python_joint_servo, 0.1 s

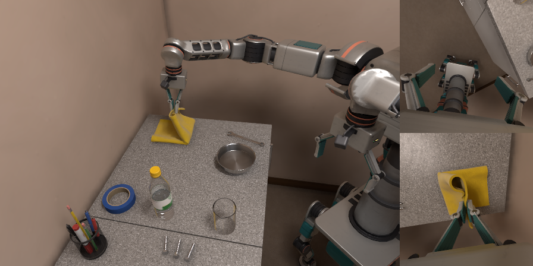R joints 98 62 -84 56 -138 118 -98, 600 -684 125, 9 -7 -99, 78 -62 12, 5. L joints 117 10 -89 99 -102 112 -127, 419 -14 211, 0 0 -100, 0 -100 0, 144. Torso joints 280. Camera 991 261 817, -36 -68 -64, -85 52 -7
right.servo_j([1.714, 1.089, -1.459, 0.982, -2.403, 2.058, -1.712])
right.gripper.move(0.005)
left.servo_j([2.039, 0.173, -1.545, 1.721, -1.772, 1.958, -2.220])
left.gripper.move(0.144)
torso.move(0.280)

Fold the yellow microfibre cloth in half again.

right.servo_j([1.615, 1.029, -1.395, 0.851, -2.372, 1.842, -1.671])
right.gripper.move(0.000)
left.servo_j([2.039, 0.173, -1.545, 1.720, -1.772, 1.958, -2.221])
